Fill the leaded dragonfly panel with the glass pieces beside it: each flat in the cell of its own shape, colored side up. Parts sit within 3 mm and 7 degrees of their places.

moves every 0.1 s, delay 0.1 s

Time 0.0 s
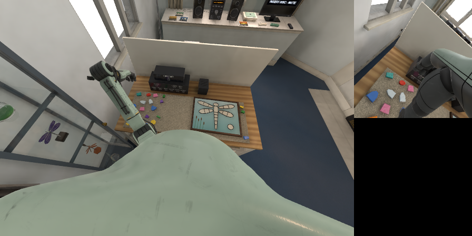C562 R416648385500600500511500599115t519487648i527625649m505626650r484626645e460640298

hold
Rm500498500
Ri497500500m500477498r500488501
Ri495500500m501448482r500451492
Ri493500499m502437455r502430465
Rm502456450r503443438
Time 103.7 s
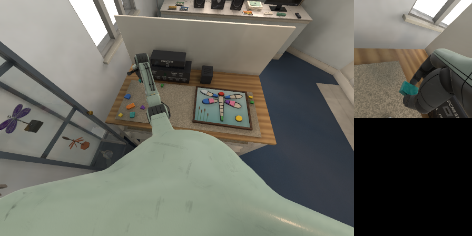C562 R432667423500600501443499582015t520532649i520578650m508554576r487552567e476628320

R563500487499476500500
R563500486499476500500
R564500486498477500500
R564500486498477500500
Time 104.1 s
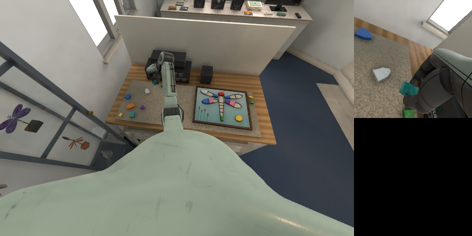C562 R456667418500600502420499560015t520532649i520578650m508554576r487552567e493632320

R563500487499476500500
R563501487499476500500
R563501487498477500500
R560504487498478500500
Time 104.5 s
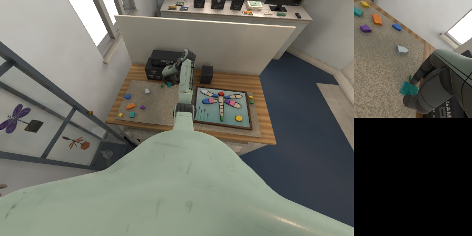C562 R487667411500600501403499524015t520532649i520578650m508554576r487552567e508628324

R555508488499479500500
R541511491499485499500
R523511495499492499500
R509513498499496499500
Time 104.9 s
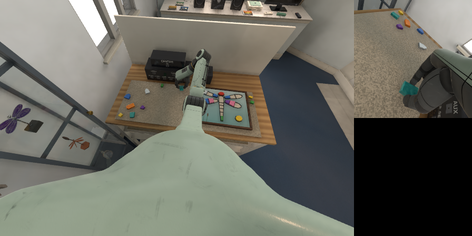C562 R507671407499600500400499499015t520532649i520578650m508554576r487552567e519620328

R503515499
R501514500
R501512500
R500509500
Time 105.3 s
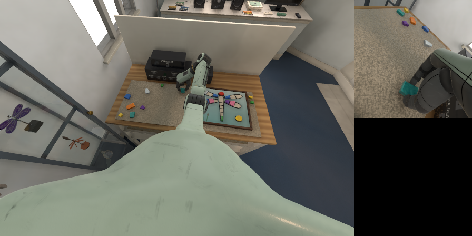C562 R510678406500600499400500496015t520532649i520578650m508554576r487552567e520618329

R500507500
R500504500501500500500
R500502500i501492498
R500501500t500504499i500496499
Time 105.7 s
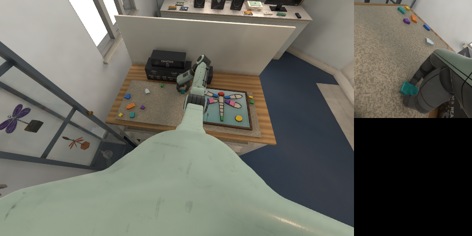C562 R510680406500600500400500496015t520532649i520578650m508554576r487552567e520618329

R500500500t500499500i500501500
hold
Rt500499500
Rt500499500i500501500
Rt500498500i500502500
Rt500495500i499506500m500499502r500499502
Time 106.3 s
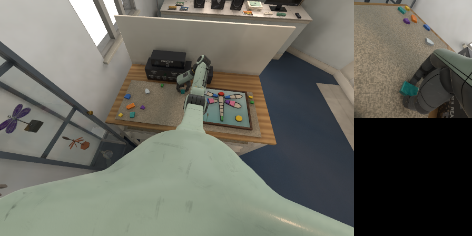C562 R510680406500600500400500496017t519530649i520580650m508554576r487552567e520618329

Rt500496500i499506500m500499507r500498506
Rt500499500i499506500m500498509r500499506
R499500499m500499509r500499507
Ri500501499m500500506r500499506
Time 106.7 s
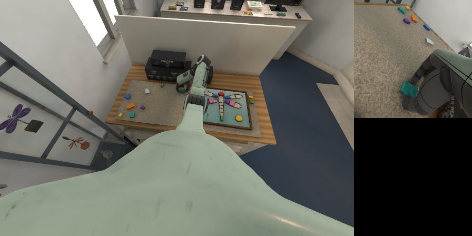C562 R510680406500600500400500496023t519527649i519587650m508552584r487550573e520618329

R499500500i500498500r500498505
Rm499501502
Ri500498500
R500495500r500500501
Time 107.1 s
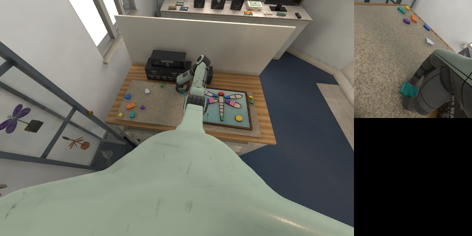C562 R509680406500600500400500496023t519527649i519586650m508552588r487548579e520619329

R500482500m500500501
R500474500500502500500i500499500
R500481499500507500500
R500491499499514500500t500499500i500501500
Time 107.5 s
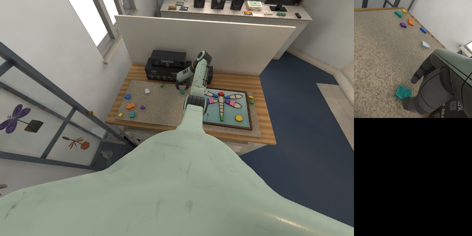C562 R509672406500600501400500499022t519527649i520585650m508552589r487548580e520619328

R499495499499522500500
R498496499500528500500
R498496498500532500500
R498496498500535501500
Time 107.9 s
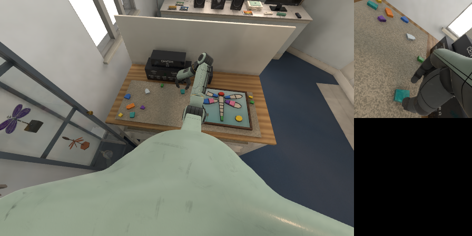C562 R509670406501600500406501534024t519527649i520586650m508552589r487548580e519630320

R498498498501538500500
R498499498500539500500
R497498498500538500500
R498498499500538500500
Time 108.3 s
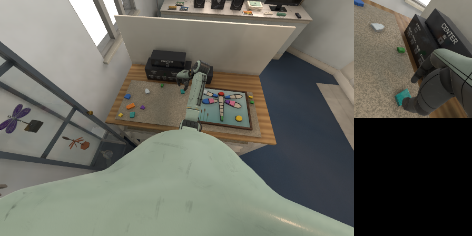C562 R508668405500600499440500580024t519526649i520586650m508552589r487548580e515643307

R498499499500538499500
R498500499500537499500
R497500499501537499500
R498501498500537499500
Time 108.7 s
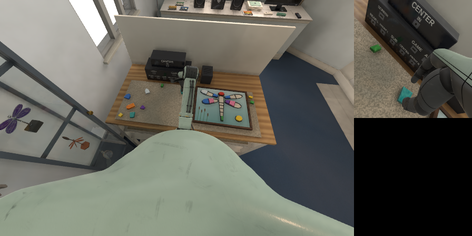C562 R507668404499600500494500600024t519526649i520586650m508552589r487548580e507649299

R498501498500537499500
R498501499500537499500
R498502499499537499500
R497502499499538499500
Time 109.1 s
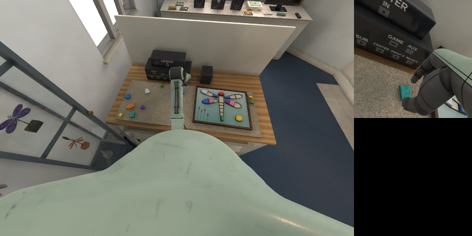C562 R506668404499600501549500587024t519526649i520586650m508552589r487548580e500650298

R497503499499538499500
R497503499499539499500
R498504499498538499500
R498505499498535499500
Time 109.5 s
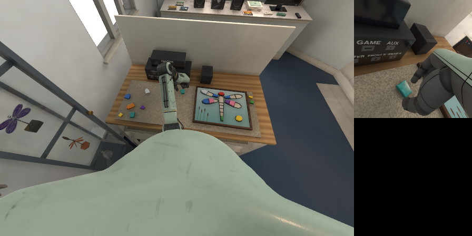C562 R506669403499600501590500544024t519526649i520586650m508552589r487548580e493645305

R498505499499529499500
R499505499499519499500
R499504500499510500500
R499502500499504500500
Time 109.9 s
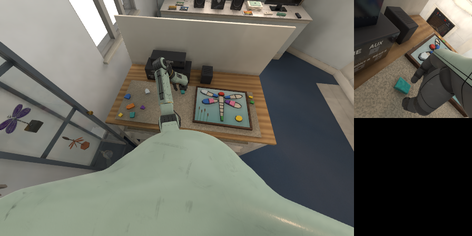C562 R505672403500600500600500508024t519526649i520586650m508552589r487548580e489638313

hold
hold
hold
R507502504
R512505507
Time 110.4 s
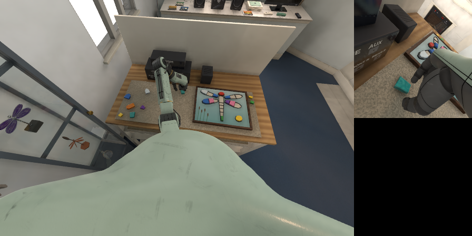C562 R505672403500600500600500506024t519526649i520586650m508552589r487548580e489637315

R512510508
R510514506
R506514503501501500500
R501512501t500502500i500499500
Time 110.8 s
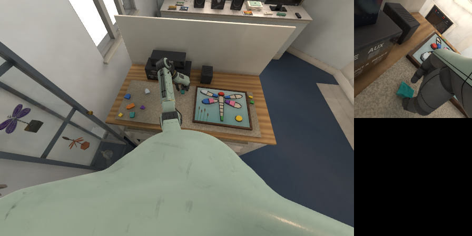C562 R509675405500600499600500506024t519526649i520586650m508552589r487548580e491636316

R500509500t500506500i500495500
R500506500t500509500i500492500
R500503500t500505500i501490500
Rt500499500i501495500
